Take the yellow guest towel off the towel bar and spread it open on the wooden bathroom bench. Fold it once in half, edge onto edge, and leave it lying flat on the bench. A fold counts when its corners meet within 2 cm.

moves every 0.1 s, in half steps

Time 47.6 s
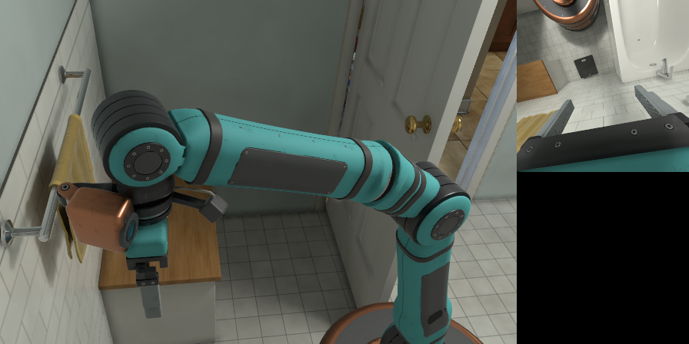C540 R472641354500600500514500401110

R502498502500500500460
R497512518497496510460
R487536543494490524460
R477560573491484542460
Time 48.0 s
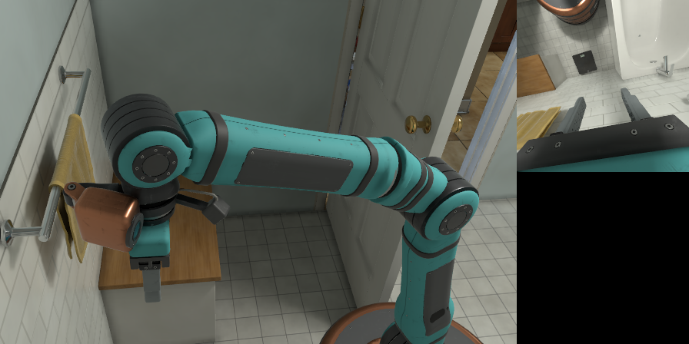C540 R471645357493600498518500402054

R470576590490480553466
R465586600494476562500
R463590604498474568500
R463592608503474570500
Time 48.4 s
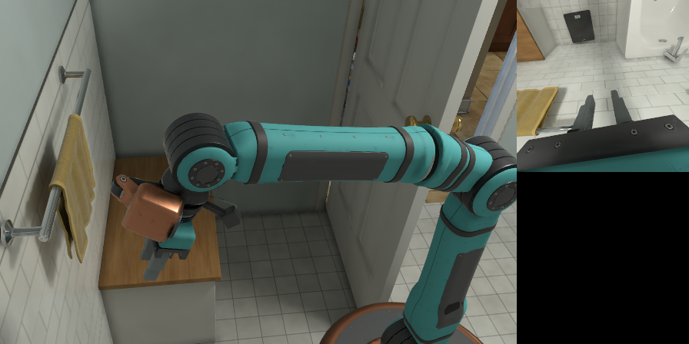C540 R464660374459591491531504405030

R463590610509476573500
R465590612515478571500
R465590612521480572500
R467588612528484570500
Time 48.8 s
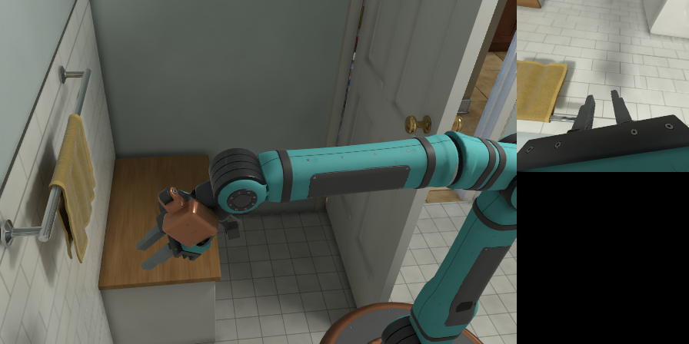C540 R457676393427568490537527411030

R469588612532486568500
R471586612536488566500
R473588612538492563500
R473588612540494561500
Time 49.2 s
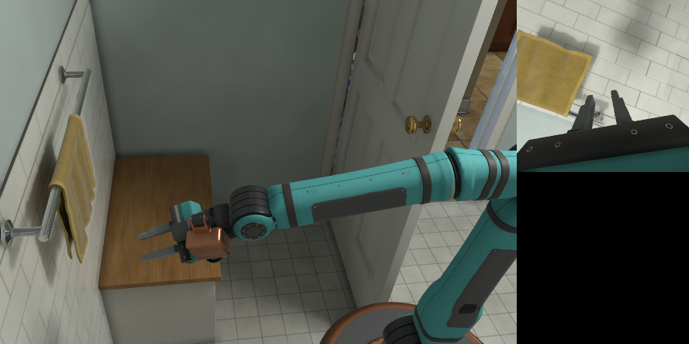C540 R452691411407537495526557422030

R475588613542496559500
R474588617544500557500
R478586619545504555500
R476586615545506553500
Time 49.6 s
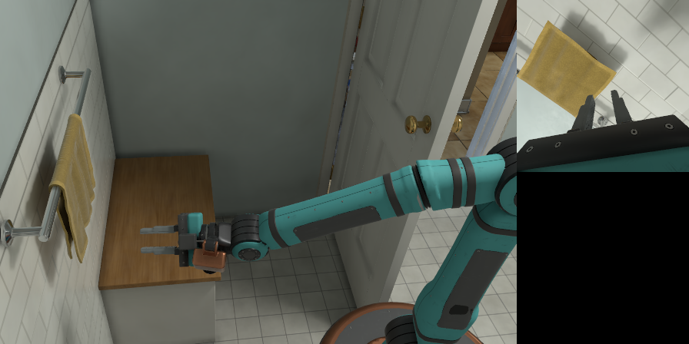C540 R447706430400505499504580440030

R475586611545508553500
R467582604543510551500
R458576591541512549500
R447564575539510549500
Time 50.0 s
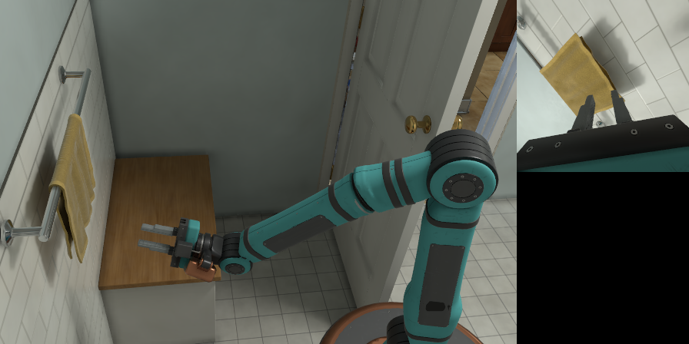C540 R441720448403475501476590462030

R430548552535508552500
R418532529532504556500
R409516508530504560500
R408504492530502564500
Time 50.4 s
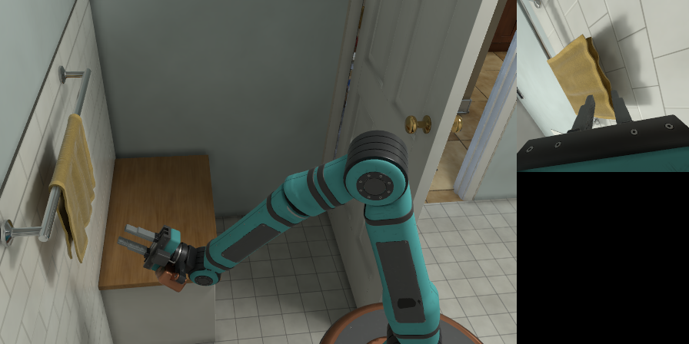C540 R427726453416445496447583480030

R423498485524502558500
R443498484519502547500
R469496490510502531500
hold
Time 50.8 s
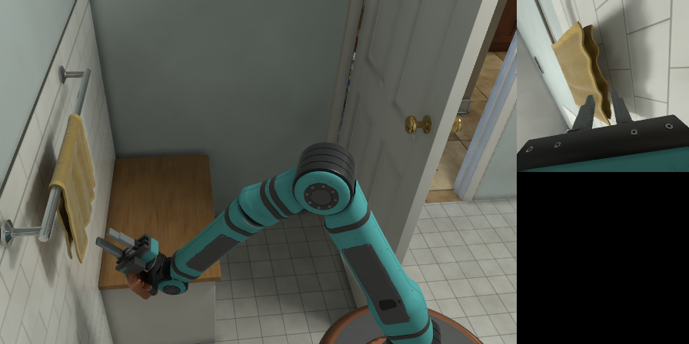C540 R417726451433427490427568489030

R496496498
hold
hold
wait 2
R502494498
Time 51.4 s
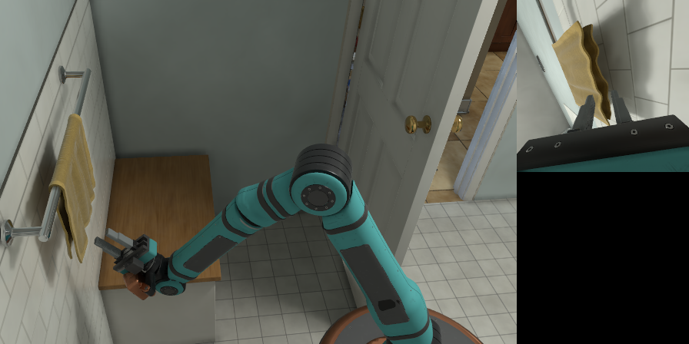C540 R417726451434426490427567489030

R502492496
hold
hold
hold
R498488500
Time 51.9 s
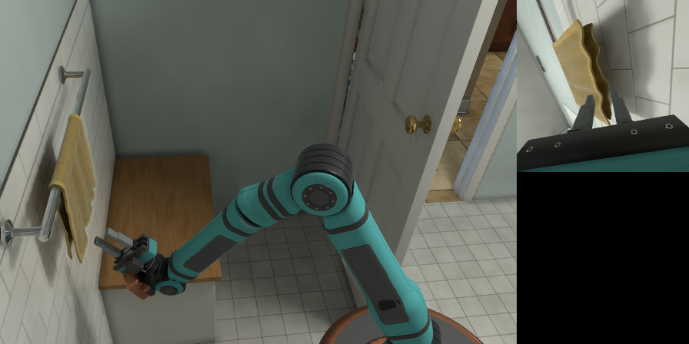C540 R417726450434426490427567489030

R494480502
R490464503
R486454503
R482444505
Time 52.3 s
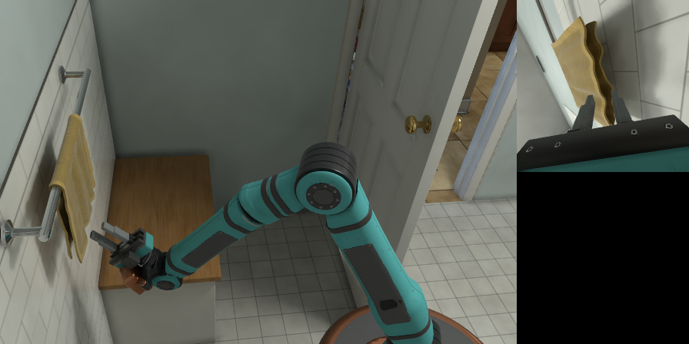C540 R415720451434426490427567489030

R482440505502500500500
R486438505
R496440502
R502450500
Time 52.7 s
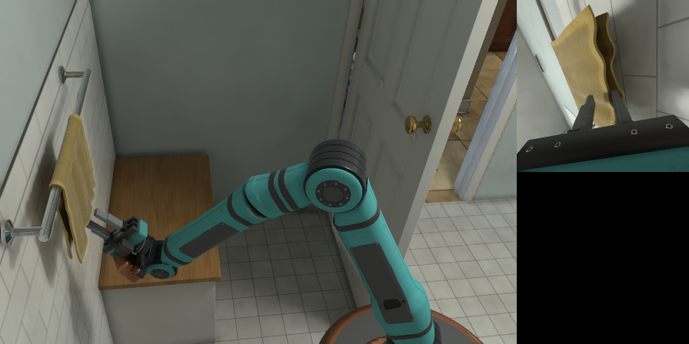C540 R412710452434426489427567489030

R504464500
R504478500
hold
hold
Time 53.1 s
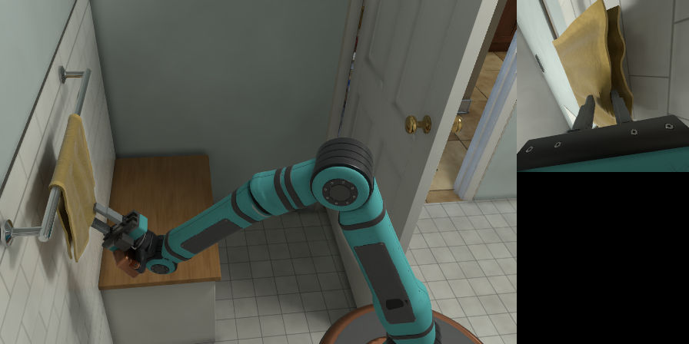C540 R412707452434426490427567489030

hold
hold
hold
hold
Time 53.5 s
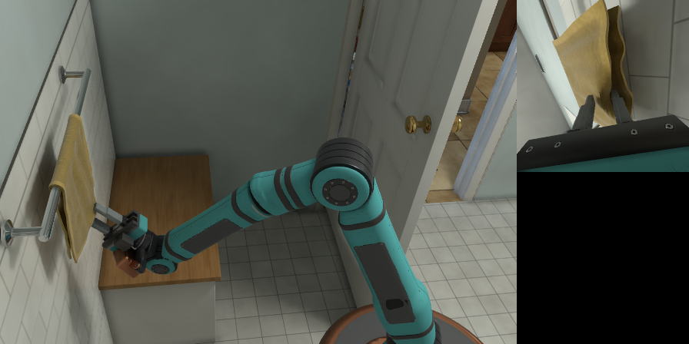C540 R412707452434426490427567489030

R504498498
hold
hold
hold
R502496498500500500490
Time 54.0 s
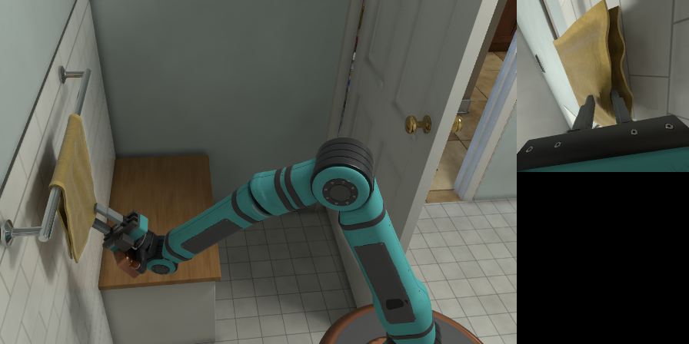C540 R413707452434426490427567489030

R500496498498500502490
R500496498498500502490
R500498498500500502490
R502498498500500500494
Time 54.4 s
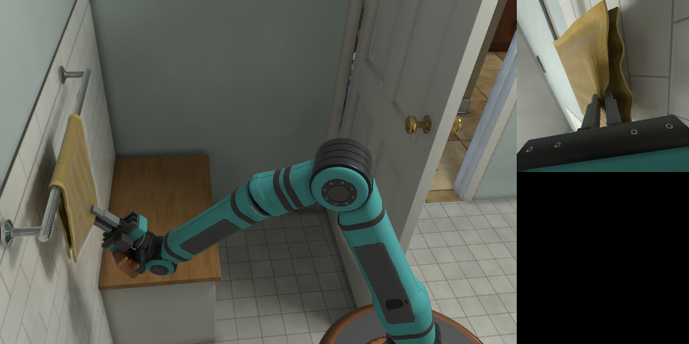C540 R412707452434425490426566489011

R504496498500500500495
hold
hold
R502498498
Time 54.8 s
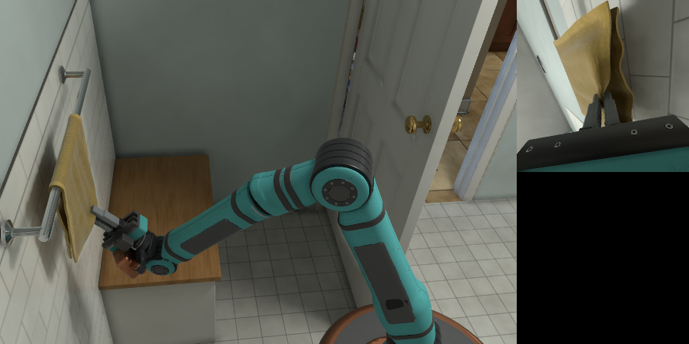C540 R413707452434425490426567489007

hold
hold
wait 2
R522486501498500494500
R548474507497502486500
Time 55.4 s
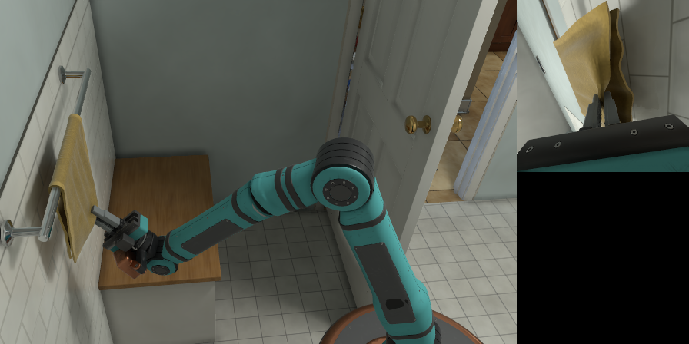C540 R414707452433426491427568488007

R585456514491504477500
R611442517490506471500
R627434520486508469500
R631424523486510469500
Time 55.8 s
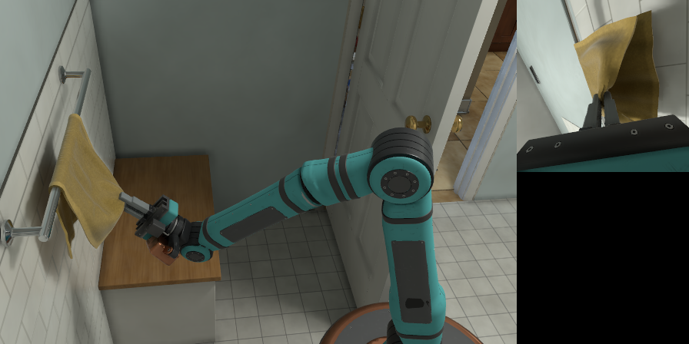C540 R432697456422438498439578486007

R621410522486510475500
R609394521485508479500
R591378518485508485500
R575362517485506489500
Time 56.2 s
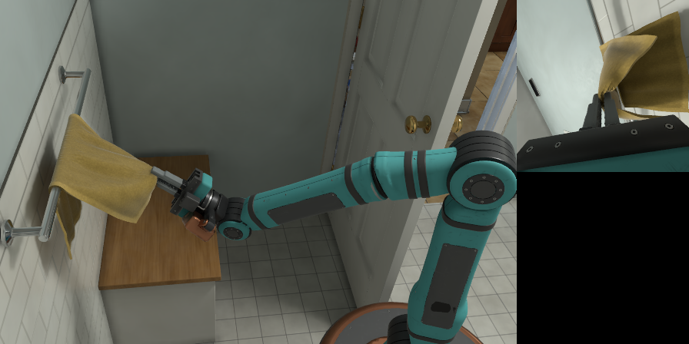C540 R450679460415448506448583482007

R557352514487506491500
R543346513486504493500
R529344512484504495500
R521342511484502495500
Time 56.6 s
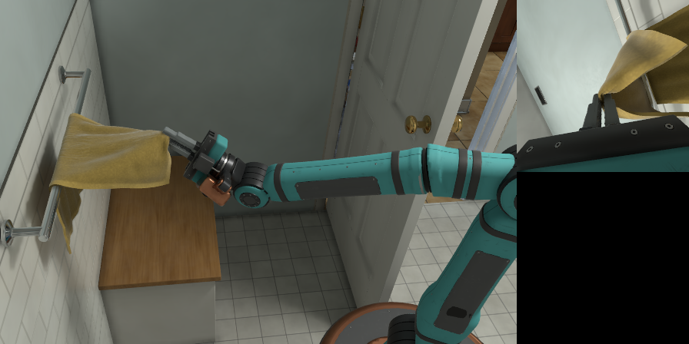C540 R457653462413452513451584476007

R513340509484502495500
R513340509482500495500
R511340509482500495500
R511340511480500495500
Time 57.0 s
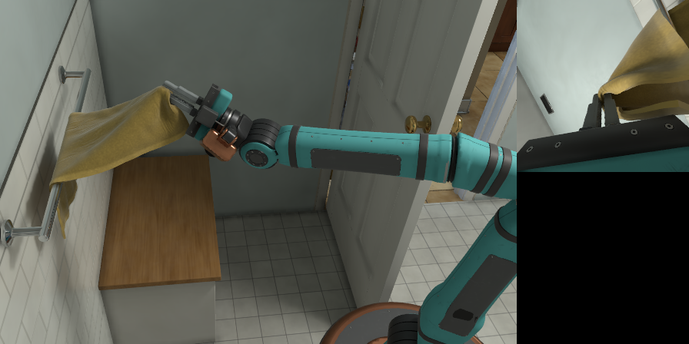C540 R459626464411457518454582467007

R511340511482502495500
R513340509480500495500
R513340509480500495500
R513350513480500495500
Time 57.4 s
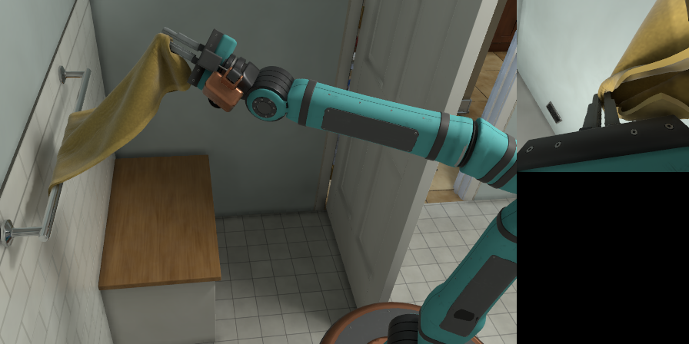C540 R460598466410463523457580458007

R514394527479504489500
R515456543475506480500
R513542549470508470500
R509610545467506460500
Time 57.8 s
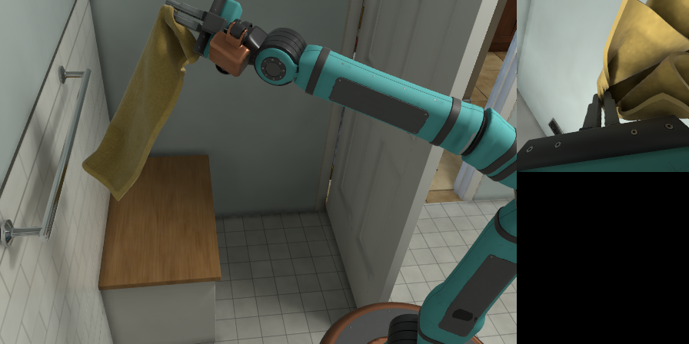C540 R462594472407479530466577447007

R505656540463506453500
R508668537463506451500
R508670535463508451500
R508670533463510449500
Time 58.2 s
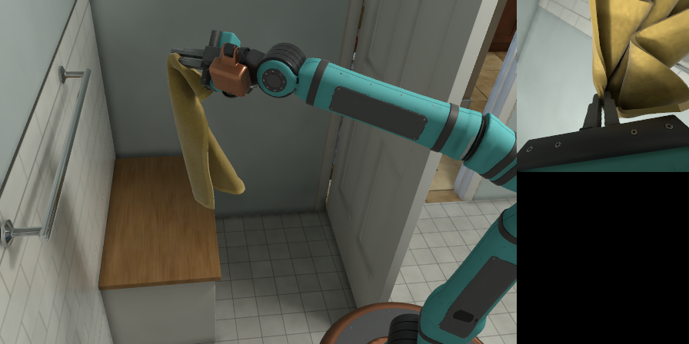C540 R463623478407513534485571431007

R510670533461512449500
R510670533461512447500
R510668531461512449500
R510666527461514447490
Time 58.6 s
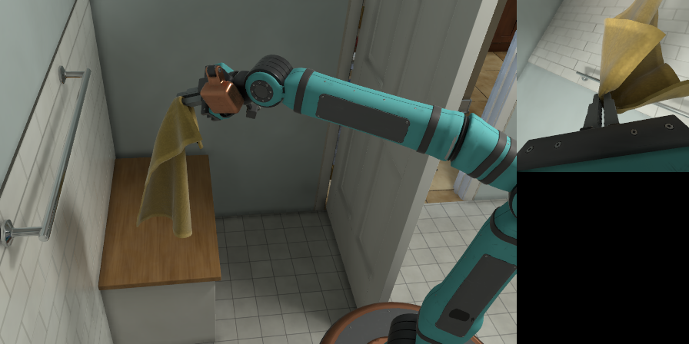C540 R464652484419548533499556417006

R506668524461514447500
R505666520459514445500
R501666516459514445500
R497664512462514443500
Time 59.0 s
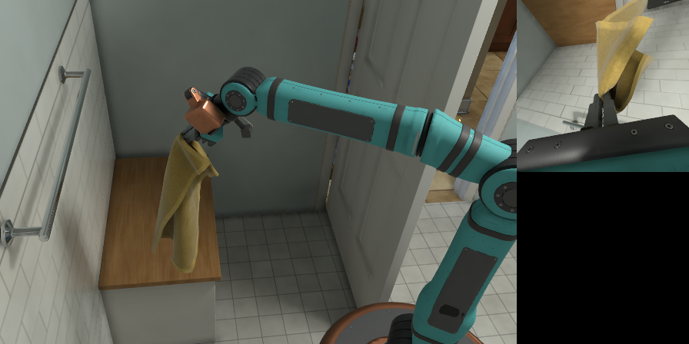C540 R464682488442577525506534406004

R492662505465512446500
R486660503469510450500
R478656499475506458500
R472654496482500467500
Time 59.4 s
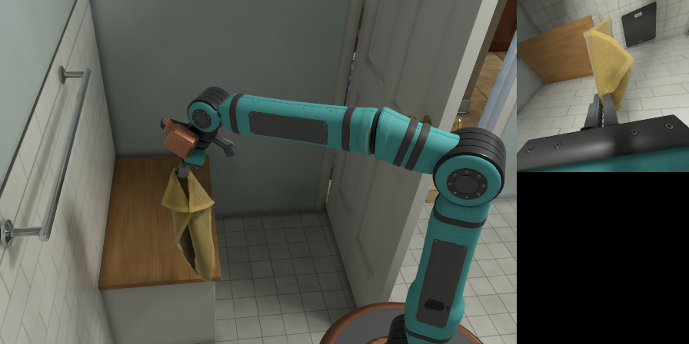C540 R461710488468594512508515401004

R466652494488498473500
R460650491489496477500
R457648489489496477500
R455646489489496477500
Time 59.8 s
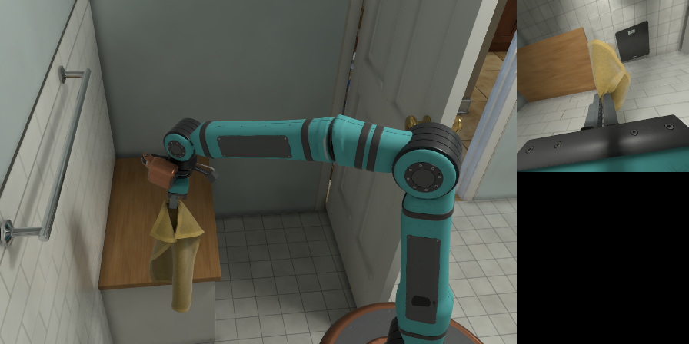C540 R454737487482598505512507401004

R457646487491496477500
R459640489491496479500
R465620490493496484500
R472592492495496488500
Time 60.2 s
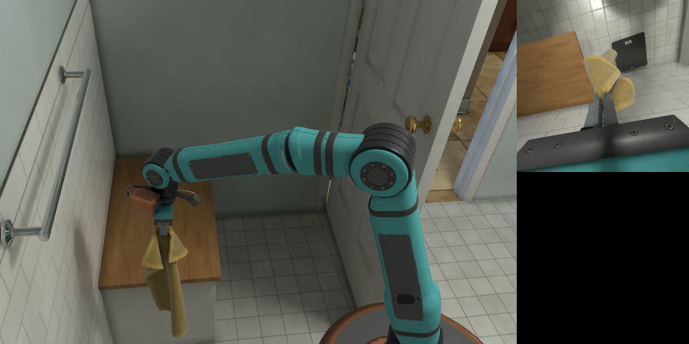C540 R446761486494600500514501401004

R484552495
hold
R500502498498500500500
hold
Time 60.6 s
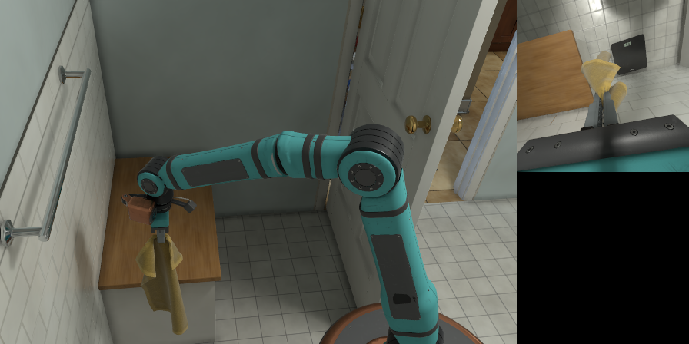C540 R445766485496600499515500401004

hold
R502516502
R502540506
R499574512
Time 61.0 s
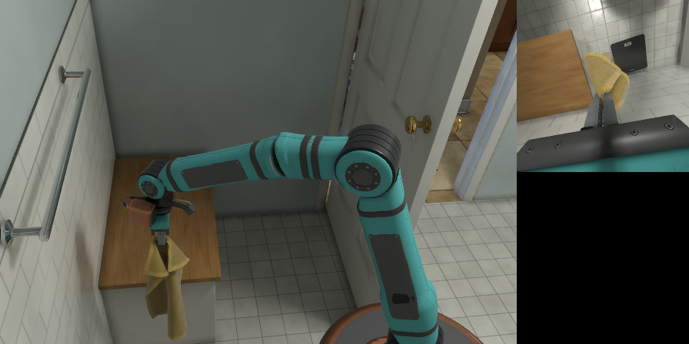C540 R445770486496600499515500401004

R499598516
R499614520
R499618522
R499620522
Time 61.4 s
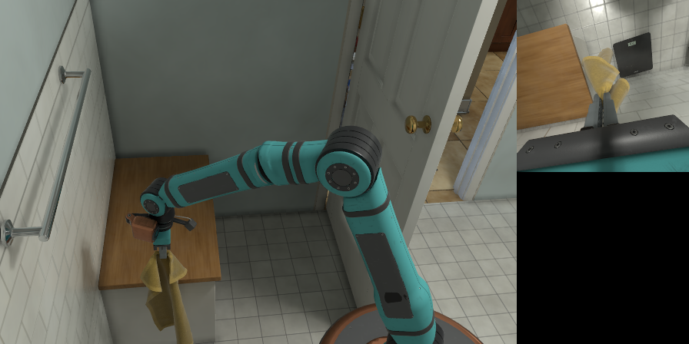C540 R444790489496600499515499401004

R499620522
R499620520
R499620520
R499620520
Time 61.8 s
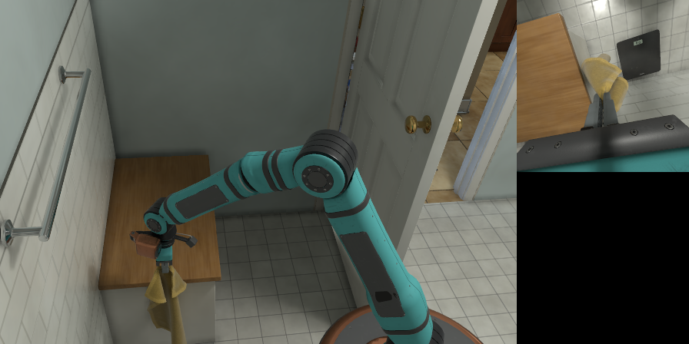C540 R444811493496600499515499401004

R499620522
R498618530
R495612542
R492590566
